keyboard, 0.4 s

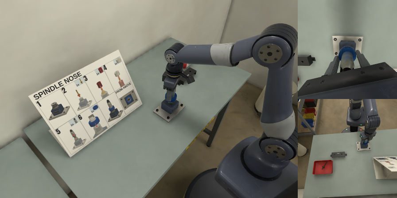R 106 687 671, 0 100 0, -41 0 -91, 54. Base. Camera 800, 0 73 68, 100 0 0

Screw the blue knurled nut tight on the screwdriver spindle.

> q1 z11
